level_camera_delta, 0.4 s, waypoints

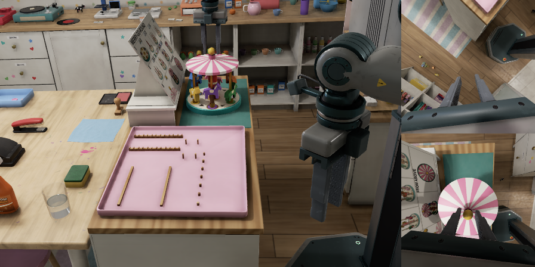R 18 569 1648, 0 100 0, 97 0 -24, 42. L 192 475 551, 0 100 0, 71 0 71, 42. Base. Camera 1570, -3 50 86, 100 5 0

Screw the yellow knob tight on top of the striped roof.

R499500499499375501500 L500500500500500500500 B500500500
